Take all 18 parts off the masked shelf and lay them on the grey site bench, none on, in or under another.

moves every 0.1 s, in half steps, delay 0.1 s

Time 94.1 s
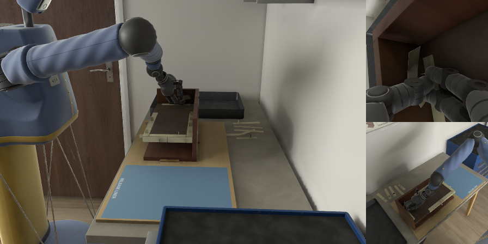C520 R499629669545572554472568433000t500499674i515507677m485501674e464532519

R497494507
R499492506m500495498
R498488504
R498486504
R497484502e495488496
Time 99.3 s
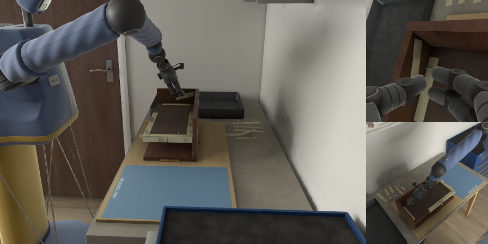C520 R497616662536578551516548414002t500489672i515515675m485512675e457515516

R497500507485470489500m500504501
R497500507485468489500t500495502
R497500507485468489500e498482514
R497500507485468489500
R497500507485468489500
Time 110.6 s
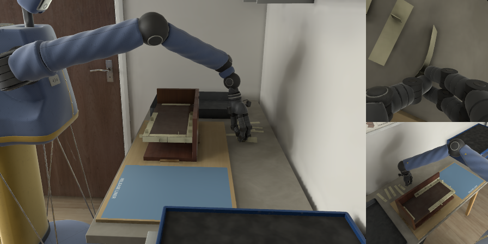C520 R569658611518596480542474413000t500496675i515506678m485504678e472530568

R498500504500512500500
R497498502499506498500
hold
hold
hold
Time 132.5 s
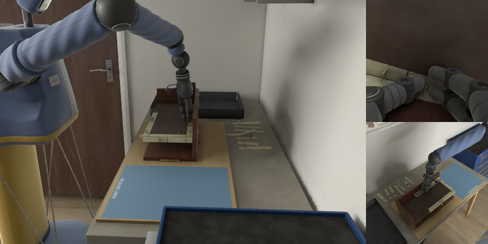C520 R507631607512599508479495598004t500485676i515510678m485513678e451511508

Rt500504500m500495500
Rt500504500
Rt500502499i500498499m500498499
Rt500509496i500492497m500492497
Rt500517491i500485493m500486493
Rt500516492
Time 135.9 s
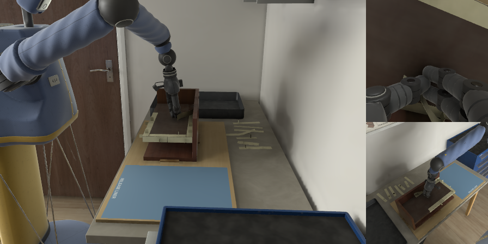C520 R492630617513599508479495598000t500493675i515503678m485504677e452509513

R460480516e493482505
R463462514
R468450510500500500500
R480452507t500510495i500492496m500493497
R491462504t500509496m500494498
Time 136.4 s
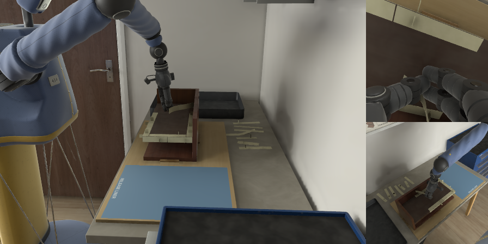C520 R483620620513599508479495598000t500493675i515503678m485504677e449502513

R497480502
Ri500493497
Rt500508496m500494497
hold
hold
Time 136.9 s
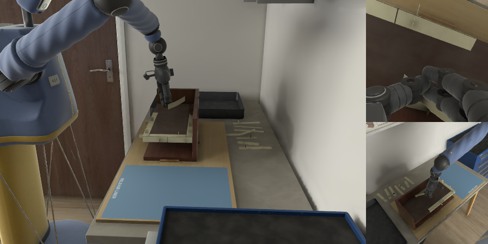C520 R483618620513599508479495598000t500493675i515503677m485504678e448501513

hold
R503486500t500507497i500494497m500496498
R509474499500502500500t500505498i500495498m500497499
R523456494504506502500t500504498i500496498e482488481
R540444487508512501500m500498499e478490469
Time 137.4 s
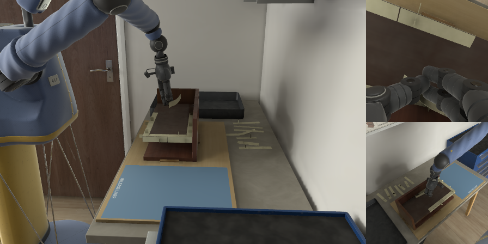C520 R486613619512599509481493598000t500493676i515503678m485504678e446499511

R563442478512520504500t500503499i500497499e480504458
R581450473516526506500e489520456
R596462470519530506500m500498499e495532457
R600476469520530508500t500503499e504540463
R604490467518532509500e510546469
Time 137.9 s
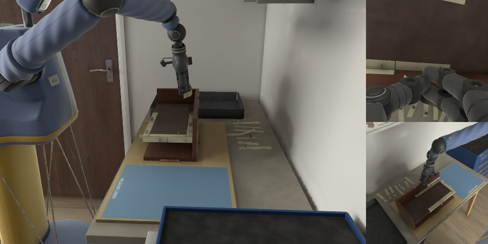C520 R508602612510597521505478597000t500493676i515503678m485504678e443503501

R606496467518532509500t500504498i500496498e514548478
R605506468520530511500t500505498i500495498m500497499e517552483
R605510468520530511500e521556488
R604518467520532511500t500506497i500494497m500496498e525558494
R601522471518530512500t500507497m500495498e528558502
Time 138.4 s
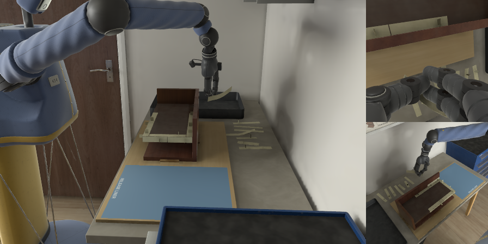C520 R537604602507593536536464586000t500493676i515503678m485504678e448516498

R600528472518530512500e534564510
R601534471518530515500i500494497e535564519
R597542471518530515500e537566525
R597548474519528516500e540568536
R589554477518526515500
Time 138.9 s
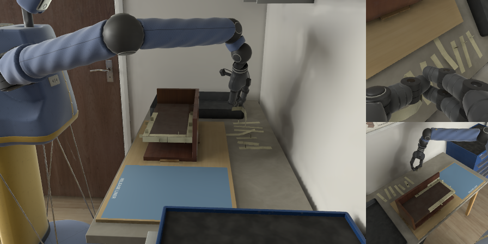C520 R564615594504587550563459566000t500493676i515503677m485504678e458531505

R584560480515524514500
R572566484511520512500
R559568490507514507500
R537566494504508502500
R513564498
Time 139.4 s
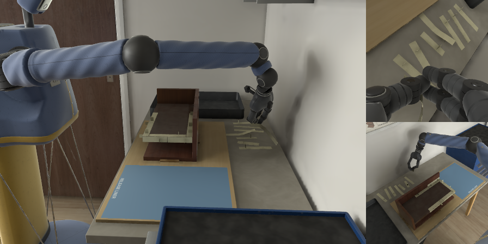C520 R582632589503582557576461552000t500493676i515503677m485504678e467547518

R490562502499502498500t500505498i500495498m500496498
R473560504m500497498
R463556504t500502499i500497499m500499499e490540465
R462552505e489532464
R465546505
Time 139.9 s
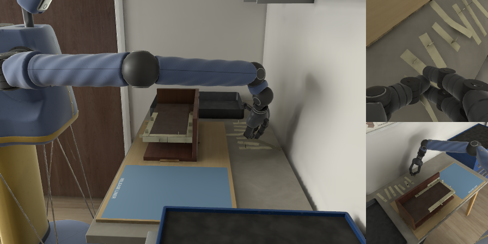C520 R578647589504582557576461551000t500493676i515503678m485505678e466556512

R467542506
R473534504
R481522501
R487512502
R491508504
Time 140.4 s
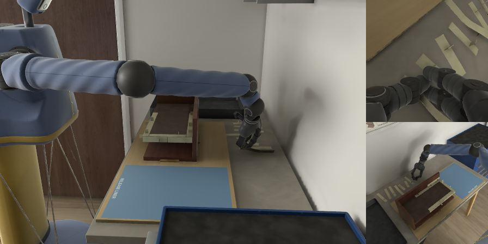C520 R571657590504582557576460551000t500493676i515503678m485505678e463562504

hold
R497498502
hold
hold
Rt500501500i500498500m500499500
Rt500500501i500499500m500499500
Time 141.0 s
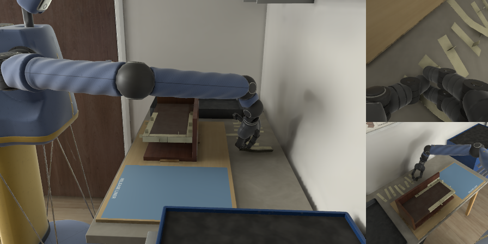C520 R570658590504582557576461551000t500493676i515503678m485505678e463563504

Rt500498500i500502500m500502500
Rt500497500i500503500m500503500
Rt500496499i500505499m500504499
Rt500492500i500511500m500509500
Rt500484500i500518500m500516500
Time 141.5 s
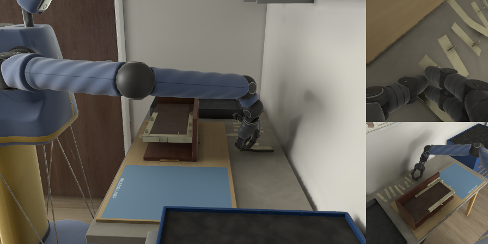C520 R570658590504582557576461551000t500489676i515507678m485508678e463563504

Rt500487501
hold
Rt500497500
Ri500502500m500502500
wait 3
R497492502
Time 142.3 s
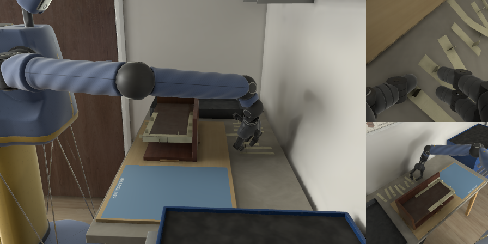C520 R570658590504582557576461551027t500474676i515524678m485524678e463563504

R497488500
R496480498
R494470495
R493456493498496497500
R489440491494492495500
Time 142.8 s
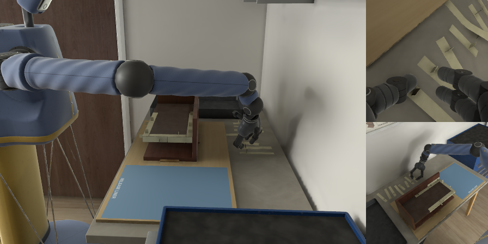C520 R570653589504582557576460552027t500474676i515524678m485524678e461559502

R481424494491488491500e494440502
R472414498488482489500
R462406502484478487500
R454404510481474487500
R443406520481472487500
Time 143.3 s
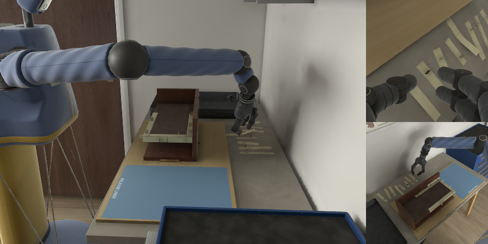C520 R564635588505586550565459564028t500474676i515524678m485524678e458544499

R435412529481472487500e482416510
R426420534480472489500e480416514
R422428542480472489500e485426520
R419438552482472491500e487436524
R417448556482470491500e490436531
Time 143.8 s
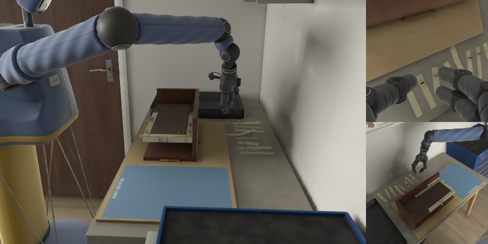C520 R547613595506593536541465584028t500474676i515524678m485524678e452522500

R413458561480470492500e493440539
R413466563481470494500e495444545
R412478569481470494500
R413490571481470497500
R415506571481470497500
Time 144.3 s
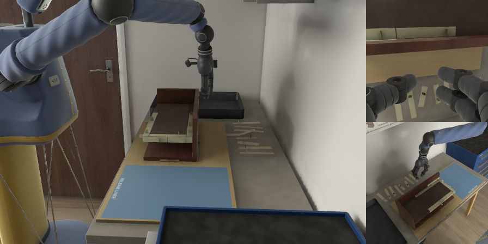C520 R522603612506598519511480597028t500474676i515524678m485524678e449503512

R423520571483472497500e514474569
R434538566484476499500
R452552553487482499500
R470560541493488500500
R487556524497494500500
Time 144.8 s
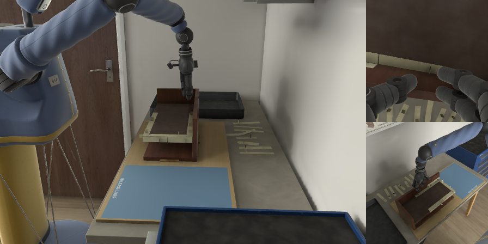C520 R506613628506600506489494599028t500474676i515524678m485524678e454501528

R496542512
R499524506500498500500
R498512504
hold
R500498503
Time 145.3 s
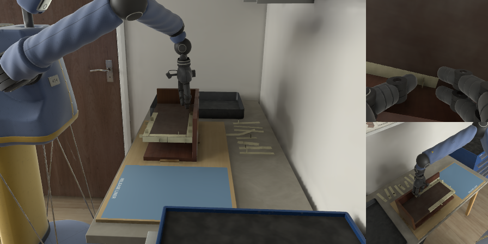C520 R505621630505600506487495599028t500474676i515524678m485524678e457505530

Re500498503
hold
hold
R500504503t500505500i500495500m500495500
R504512502
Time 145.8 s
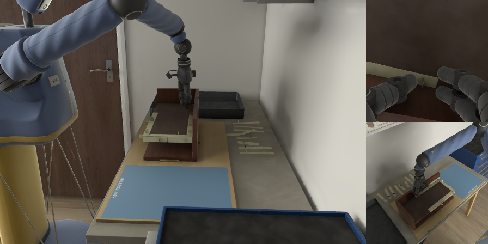C520 R505621630506600506487495599028t500474676i515524678m485524678e456504530

R507524503
R508530501t500505500i500495500m500495500
R508530501t500504500i500495500m500495500
R506526501t500504500i500495500
R503518500t500504500i500495500m500495500
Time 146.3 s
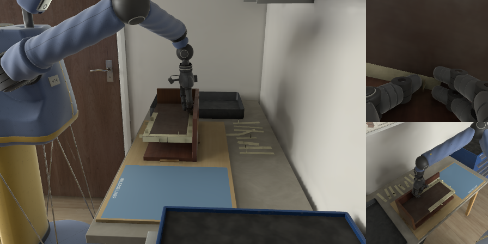C520 R508628630505600506487495599014t500482676i515517678m485517678e459509531

R503508500t500504500i500495500m500495500
Rt500504500i500495500m500495500
Rt500504500i500495500m500495500
Rt500504500i500495500m500495500
Rt500504500m500496500
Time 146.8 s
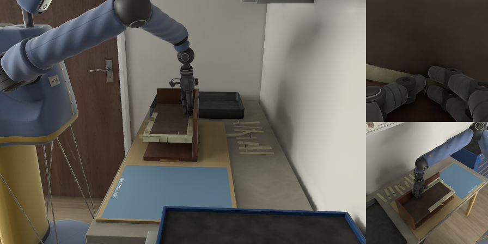C520 R509631630505600506487495599000t500488676i515510678m485510678e460511531

Rt500502499i500498499m500498499
Rt500510496i500492497m500492497
Rt500517491i500487493m500486493
Rt500515493i500489495m500487494
Rt500515493i500490496m500487494
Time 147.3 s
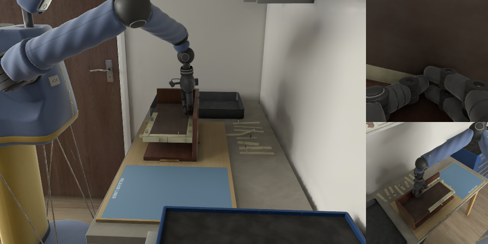C520 R509631629505600506487495599000t500492676i515504676m485507678e460511531

Rt500516492i500490495m500485493
Rt500519490i500488494m500484492
Rt500520489i500487493m500482491
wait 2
R498496501500502500500
R498494497
R498492494
R496486491
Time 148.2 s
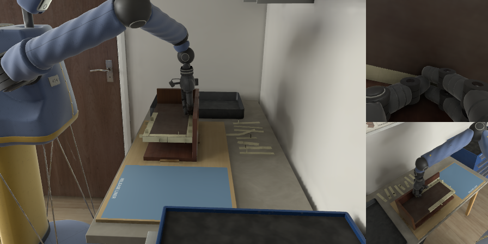C520 R509631629505600506487495599000t500493675i515502676m485507678e460511530

R496480488m500481491e491486491
R497472485
R497470485
R496472483
R497470485
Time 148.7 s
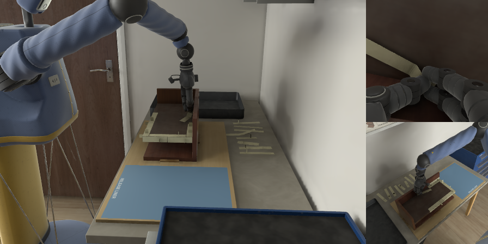C520 R508625626506600506487495599000t500494674i515502676m485503676e457507527

R498470487t500514493i500490496m500491496
R496468488t500509496i500494498m500495498
R495468486t500507497i500496499m500497499
R497464485m500496498
R497458482i500495498
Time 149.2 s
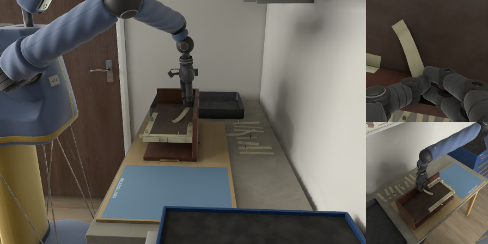C520 R508617621506600506487495599000t500494675i515503677m485504677e454503523

R496448481e478472486
R496436483e476466490
R498428490e477466494
R497440495
R499460498t500511495i500493497m500493497
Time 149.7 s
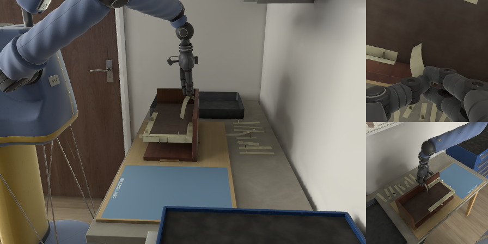C520 R508602617506600506487495599000t500494675i515503677m485504677e447495520

R498482501t500510495m500494497
R500494503t500508496i500494498m500495498
Rt500508496
hold
R497494502i500495498m500496499
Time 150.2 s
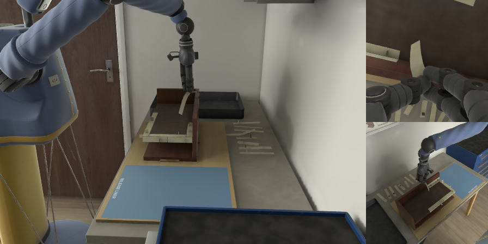C520 R508598616505600506487495599000t500494675i515504677m485504677e446493520

R498484501499498498500t500506497i500496498m500497499
R500472500499496498500t500505498i500497499m500498499
R506452498498488497500t500504498i500498499e479464508
R513434494497480492500m500499499e457434518
R522422487494468487500t500504498i500498499e449428518
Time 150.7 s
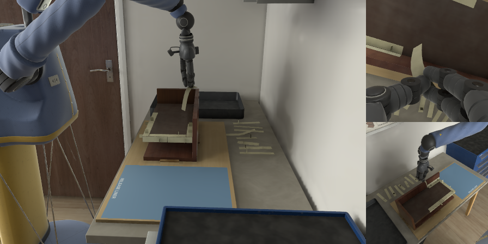C520 R509591615507600505481496598000t500494675i515504677m485505678e443488520

R536424478492456481500t500503499m500499500e455444509
R552442469488450476500e469468495
R563462461485450471500t500504498e483490483
R569486459483450468500t500505498i500497499m500497499e490500478
R573504459482450467500t500506497i500496498e491502477
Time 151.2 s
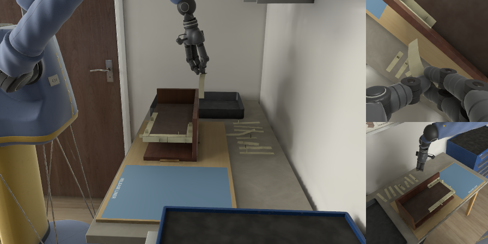C520 R525576606528596502440516578000t500493675i515504677m485505678e432475520

R571520458478450469500t500507497m500496498e496506481
R571530458475450471500t500508496i500495498e505514482
R573538459473450475500t500506497e514520488
R573546459472450481500e520524493
R573552459470450489500e528532498
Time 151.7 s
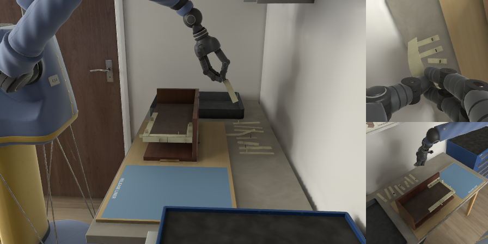C520 R545585593548588499418544537000t500494675i515504677m485505678e433478518

R576556459471448496500e541550496
R575558460471446503500e554572489
R573562461470446509500e562584491
R571566462472448512500e564584504
R571566465474448516500e563586517
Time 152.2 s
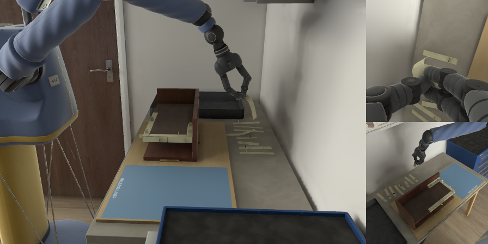C520 R566601582543590499411542482000t500494675i515504677m485505678e446494518

R568568468476446514500e562588523
R565568467476448512500e556580532
R564572470480450509500e553582534
R558572474482456505500e549582532
R552574476487468502500
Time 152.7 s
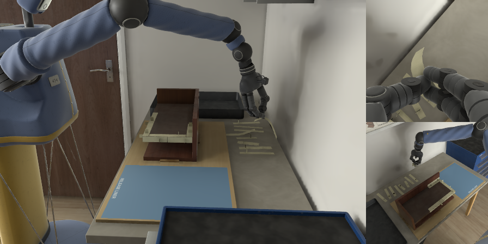C520 R582619574532595498425525439000t500494675i515504677m485505678e458510524

R540568484493480500500e535572522
R520564491497492502500e530574511
R501560494499498506500
R483556500500500510500t500505498i500496499m500497499
R468554503500500514500t500502499i500498500m500499500
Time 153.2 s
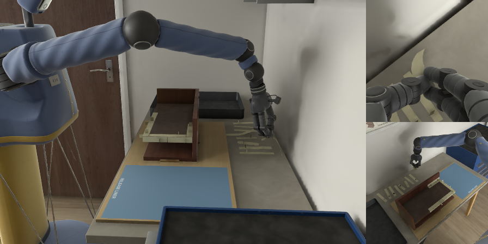C520 R588639569526596498432517429000t500494675i515504677m485505678e466529529

R459552507501500519500i500499500
R457550505501500519500t500502499
R460548506501500519500i500498499
R463544504500500517500
R466538504501500516500t500502499
